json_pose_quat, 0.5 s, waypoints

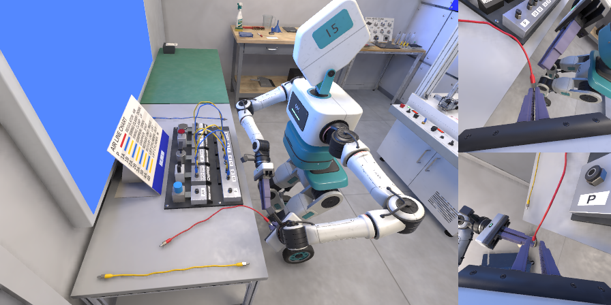R 328 325 50, 5 87 -49, 8 -49 -87, 24. L 311 396 18, -7 -61 -79, -74 -50 45, 4. Base. Camera 587 862 816, -13 -75 -65, -99 12 6
{"right": {"position": [0.328, 0.325, 0.050], "rotation": [0.504, -0.862, -0.021, -0.039], "gripper": 0.024}, "left": {"position": [0.311, 0.396, 0.018], "rotation": [0.308, 0.861, -0.393, 0.099], "gripper": 0.004}, "base": [0.000, 0.000, 0.000]}

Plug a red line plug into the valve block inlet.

{"right": {"position": [0.330, 0.364, 0.030]}, "left": {"position": [0.310, 0.396, 0.017], "rotation": [0.308, 0.861, -0.393, 0.097], "gripper": 0.000}}
